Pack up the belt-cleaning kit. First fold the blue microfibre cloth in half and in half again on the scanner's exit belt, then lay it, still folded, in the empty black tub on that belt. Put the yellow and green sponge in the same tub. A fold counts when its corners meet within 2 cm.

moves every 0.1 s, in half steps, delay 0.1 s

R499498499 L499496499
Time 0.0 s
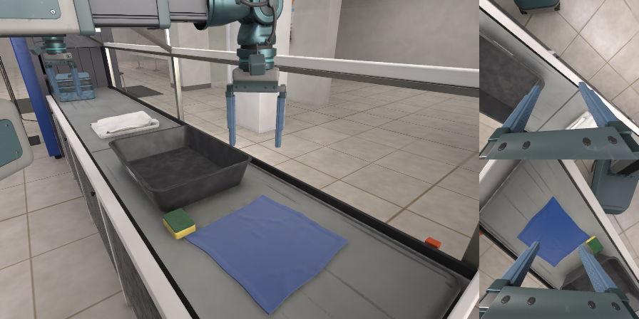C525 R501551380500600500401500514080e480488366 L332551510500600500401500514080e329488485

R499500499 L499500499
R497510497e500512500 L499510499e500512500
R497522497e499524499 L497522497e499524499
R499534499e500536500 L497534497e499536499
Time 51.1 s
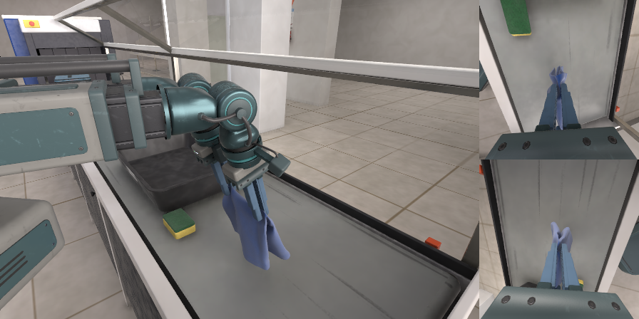C525 R502585365520597515422525442007e466524345 L485585388520597514578475558008e448524371

R426506443477498531500 L423506443477498531500
R439500452481500524500 L438500454481498527500
R457496466486500518505 L455498467487500519500
R477496483491500511500 L474496483494500511500
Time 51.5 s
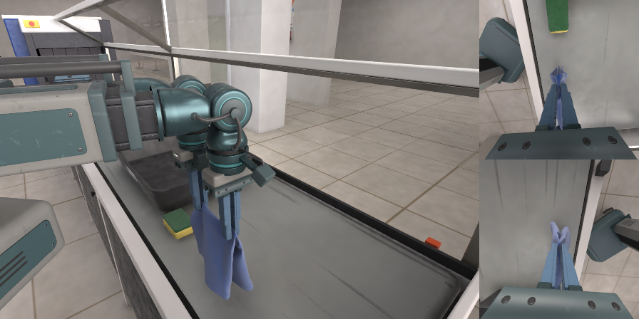C525 R487587353498600499420498440007e464524343 L469587376498600498580503560007e446524369

hold
hold
hold
hold
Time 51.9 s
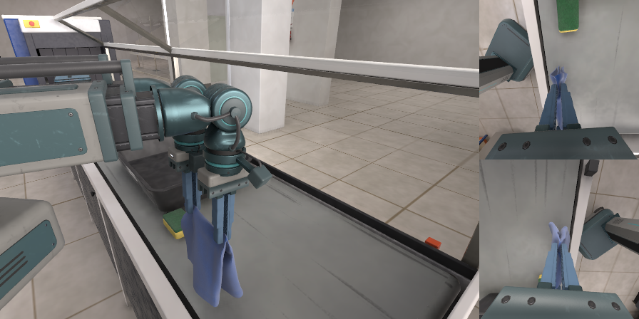C525 R485587351494600496420493440007e465524344 L467587375495600496580506560007e446524369

hold
hold
hold
hold
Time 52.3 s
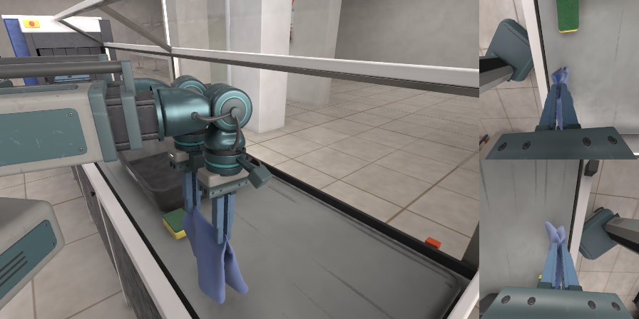C525 R485587351494600496420493440007e465524344 L467587375495600496580506560007e446524369

hold
R499502499 L497502500
R499514499e501518499 L497514500e501518501
R499530499e501532499 L497530500e501532501
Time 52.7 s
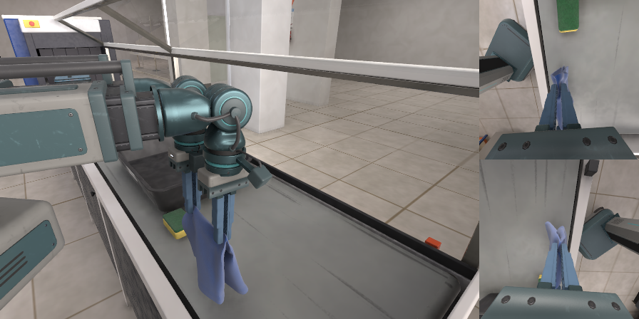C525 R485587351494600496420493440007e465524344 L467587375495600496580506560007e446524369

R499542499e501542499 L497542500e501542501
R499540499e501544499 L497540500e503544503
R499528499e501532499 L497528500e503532503
R499510499
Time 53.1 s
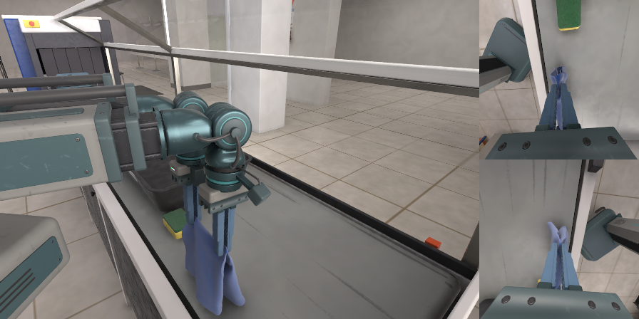C525 R485595351494600496420493440007e465533344 L467595375495600496580506560007e446533369

hold
hold
hold
L499498501
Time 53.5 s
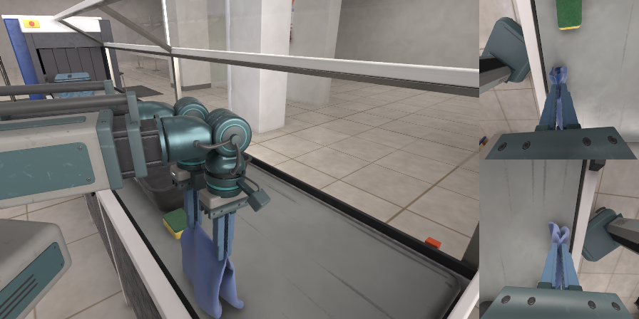C525 R485597351494600496420493440007e465534344 L467597375495600496580506560007e446534369

hold
R507498505 L505498506
R531498523502500496500 L530498525501500499500
R549498537503500495500 L547498538502500496500
R546498534 L545498535502500496500
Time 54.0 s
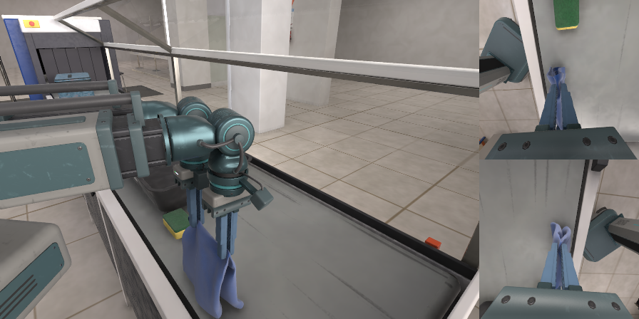C525 R488597353496600497420494440007e467534345 L470597377495600497580506560007e449534371

R531496523 L530496525503500497500
R515496511501500499500 L513496512
hold
hold
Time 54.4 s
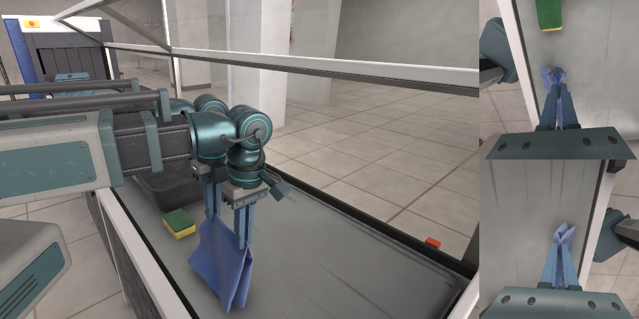C525 R495597359497600498420496440007e474534350 L477597382497600498580503560007e455534375

hold
hold
R499502499 L499502501
R499514499e500516500 L499514501e501516501
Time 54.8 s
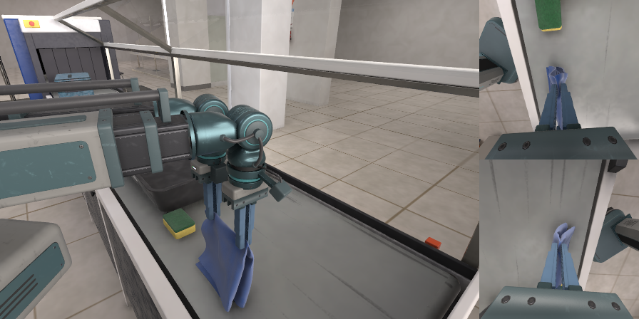C525 R495597359497600498420496440007e474534349 L477597382498600498580503560007e455534375

R499530499e500532500 L497530500e500532500
R499542499e500542500 L497542500e500542500
R499548499e500546500 L497548500e500546500
R499546499e500544500 L497546500e500544500
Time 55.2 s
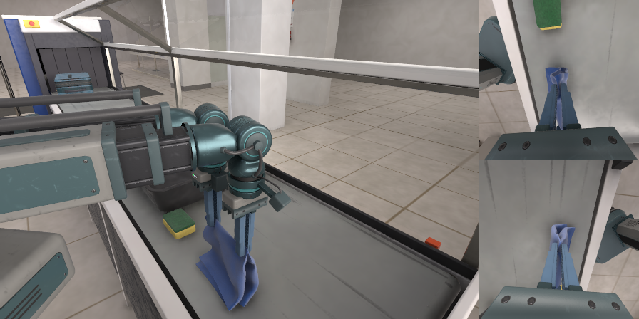C525 R495604359497600498420496440007e473543349 L477604382498600498580503560007e455543375

R499536499e500540500 L497536500e501540499
R499518499e500522500 L499518501e503522500
hold
hold
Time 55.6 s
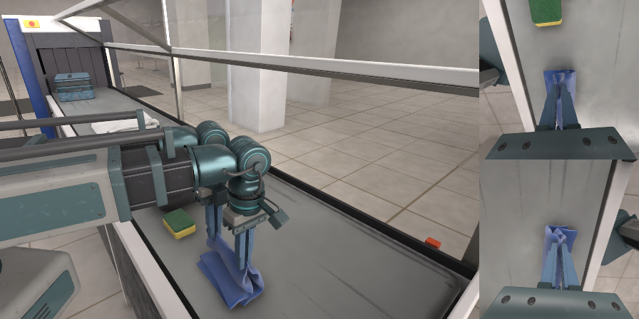C525 R495611359497600498420496440007e473548349 L477611382498600498580503560007e455548375

hold
hold
R518496514500500497500 L516496515501500499500
R538496528502500496500 L535496528503500497500
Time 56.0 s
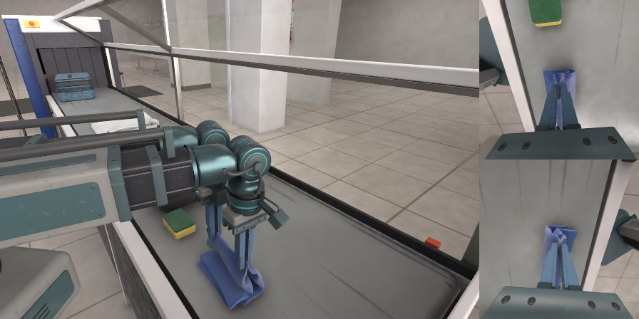C525 R495611359497600498420497440007e473548349 L478611383498600498580503560007e455548375

R546498534502500496500 L545498535503500497500
R545496533 L543496534
R534496526502500496500 L532496527503500497500
R524496519 L523496520
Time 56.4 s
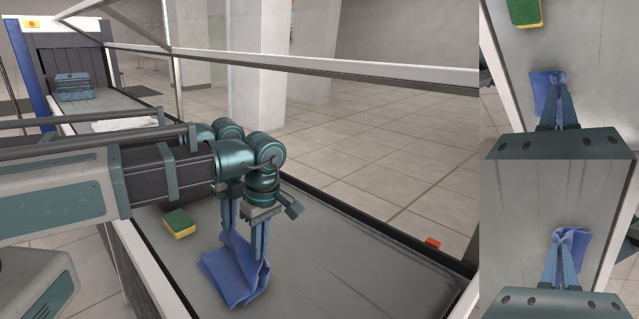C525 R505611366499600500420499440007e481548355 L487611389499600499580501560007e463548380

R511496509
L503498503
hold
hold
R499498499 L497498500
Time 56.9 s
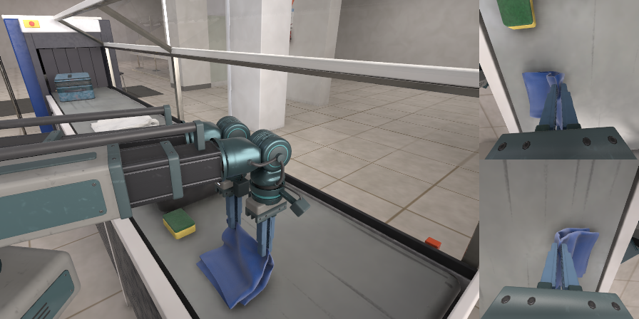C525 R507611368500600500420500440007e484548357 L489611391500600500580500560007e466548382

R499508499e501512499 L497508500e500512500
R499524499e501526499 L497524500e500526500
R499538499e501540499 L497540500e500540500
R499548499e501544499 L497548500e500544500
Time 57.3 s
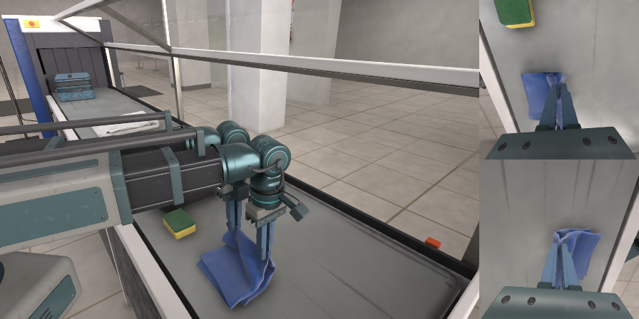C525 R507615368500600500420500440007e484551357 L489615391500600500580500560007e466551382

R499548499e503546500 L497548500e500546500
R499544499e503544500 L497544500e501544501
R499530499e503534500 L497530500e500534500
hold
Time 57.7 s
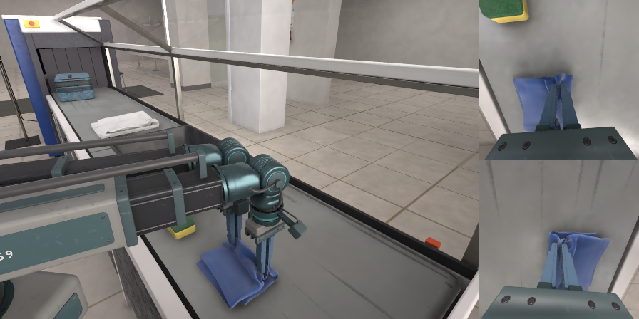C525 R507625368500600500420500440007e484561357 L489625391500600500580500560007e465561382

hold
hold
R520498514501500499500 L520498517501500499500
R543498531 L542498532
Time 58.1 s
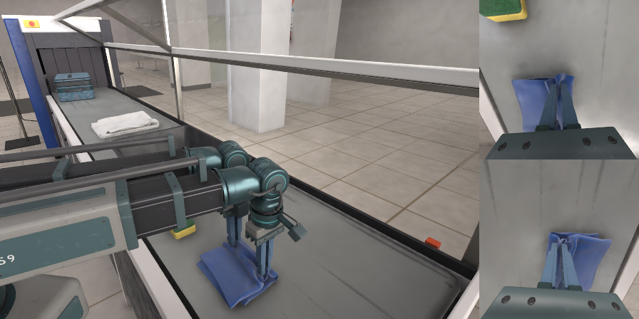C525 R507625368500600501420501440007e484562357 L490625392500600500580499560007e465562382

R554498540500500497500 L553498542503500497500
R553496539502500496500 L551496540
R541494531502500496500 L539494532503498497500
R530494522502500496500 L527494522
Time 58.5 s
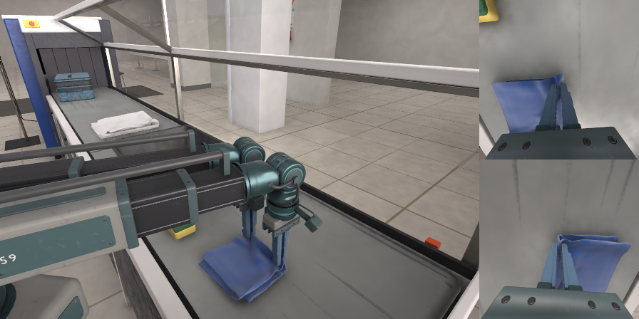C525 R518626376502600502420502440007e493563363 L501626400502600502580498560007e475563388

R515494511 L512496511
L502496506
hold
R499496499
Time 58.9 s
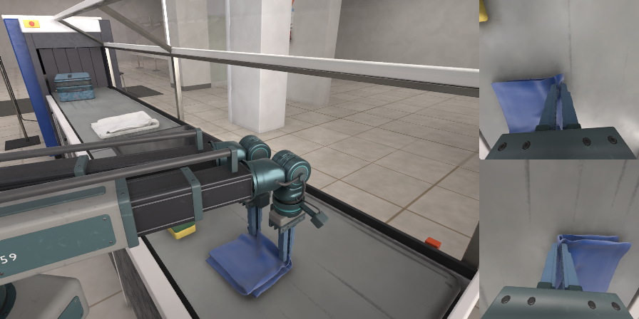C525 R521625378503600502420504440007e496563365 L503625402502600502580497560007e478563391

R499496499500500500540 L497496500501500499540
R499496499500500500540
R499496499499500499540
R499496499499500499538 L500496500500500500500
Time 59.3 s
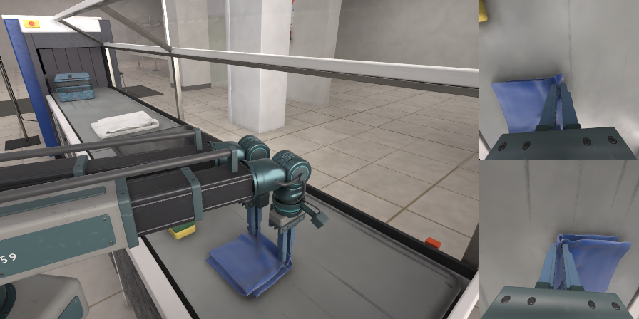C525 R521625378503600502420503440024e496563365 L503625402503600503580496560011e478563391

hold
L499496499
hold
hold
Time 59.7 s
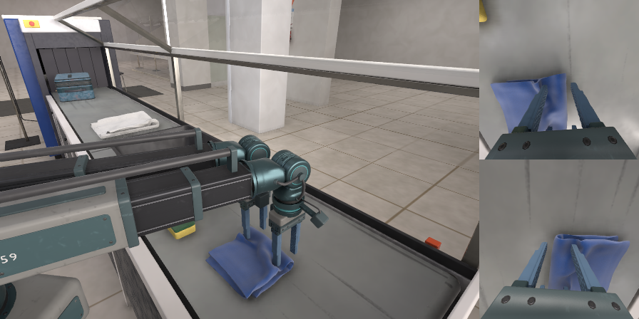C525 R521626378503600502420503440048e496563365 L503625402503600502580496560047e478563391

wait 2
R499492499 L499492499
R499482499e501486499 L499482499e501486499
R499472499e501476499 L499472499e501476499
R499474499e501478499 L499474499e501478499
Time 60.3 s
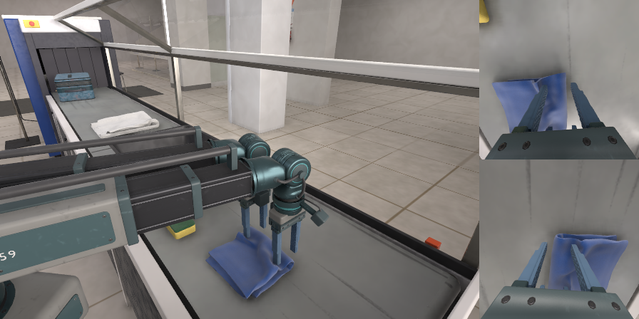C525 R521624378503600502420503440048e496561365 L503624402503600502580496560047e478561391

R497484500
hold
L497496500
hold
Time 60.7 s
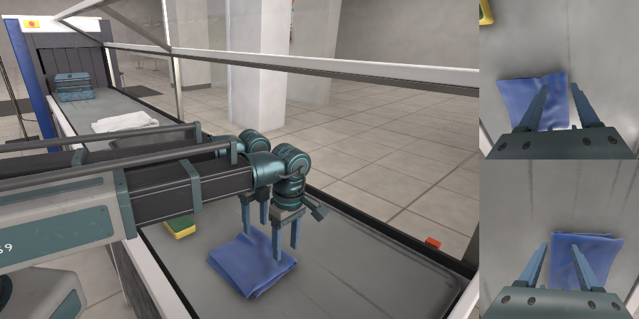C525 R521622378503600502420504440048e496559365 L503622402503600502580496560047e478559391

hold
R492496494500500503509 L499496493497500503508
R488496489497500505500 L499496487497500505500
R491496492 L501496489
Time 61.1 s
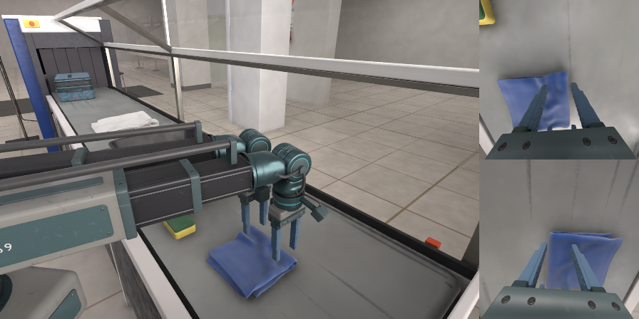C525 R520621378501600502420502440048e496558365 L503621401502600501580498561047e478558391

R496496498499500501500 L499496496499500501500
hold
R499496499
hold
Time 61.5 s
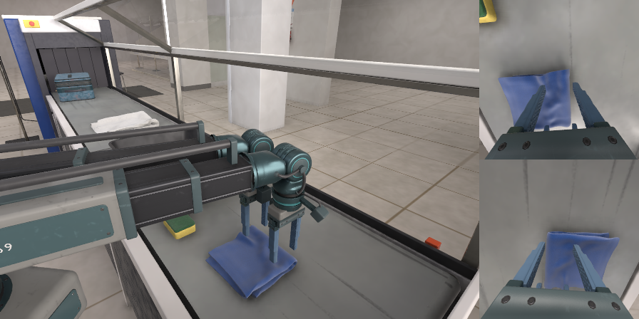C525 R519621377500600500420500440057e496558365 L503621400500600500580500560055e480558390

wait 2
R497502500 L499502499
R497514500e503518500 L499514499e503518500
R499528499e503532500 L499528499e503532500
R499536499e503540500 L499536499e503540500
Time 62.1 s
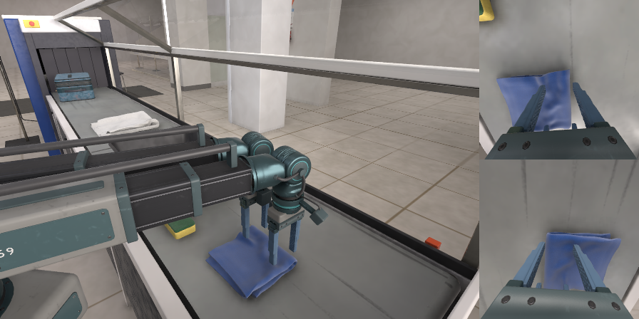C525 R519624377500600500420500440057e496560365 L503624400500600500580500560055e480560390

R499530499e503534500 L497530500e503534500
R499514499e503518500 L497514500e503518500
hold
R500500500
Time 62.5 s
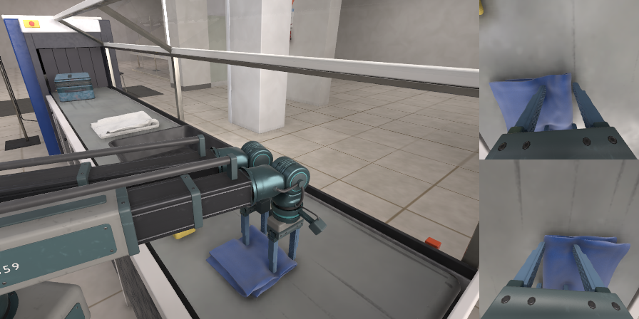C525 R519629377500600500420500440057e497567365 L503629400500600500580500561055e480567391

hold
hold
R500496500 L500496500
R500486500e496488498 L500486500e497488497
R499472501e495474497 L500472500e496474496
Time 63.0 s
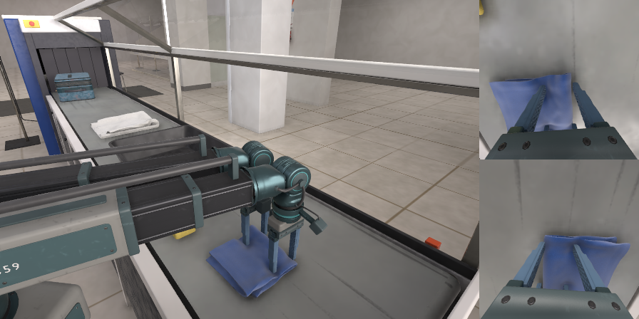C525 R519629377499600500420499440057e497566366 L503629400500600499580501561055e480566391

R497464500e496468498 L497464500e496468496
R497470500e499476499 L497470500e497476497
hold
hold
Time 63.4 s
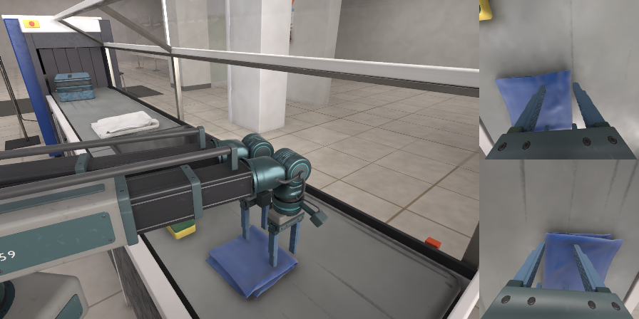C525 R519624377500600500420500440057e496561365 L503624400500600500580500560055e480561391

hold
R499496499
hold
R501496501500500500495 L500496500500500500495
R508496506 L505496503
